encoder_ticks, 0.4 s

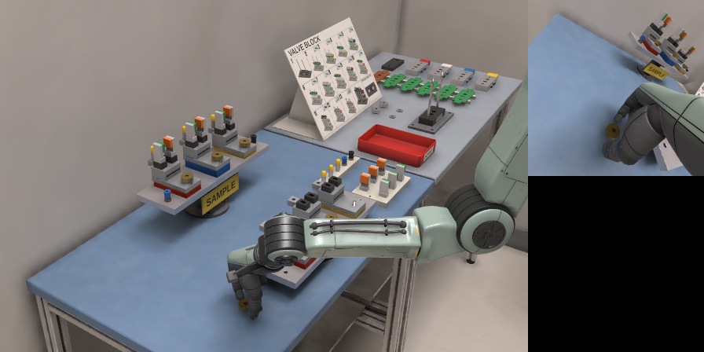R joints -25 13 80 -35 -79 71, 608 126 879, 0 0 -100, 72 -69 0, 27, tips 19 24 148, 19 88 150, 8 52 89, -13 48 80. Torso joints 805. Base. Camera 228 1074 1763, 29 -82 -50, -94 -34 0
1765,2193,2955,1652,1146,2860,27,19,24,148,19,88,150,8,52,89,-13,48,80,805,0,0,2048

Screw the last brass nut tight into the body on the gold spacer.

1765,2193,2955,1652,1146,2860,12,19,36,148,20,76,150,8,52,89,-13,48,79,805,0,0,2048
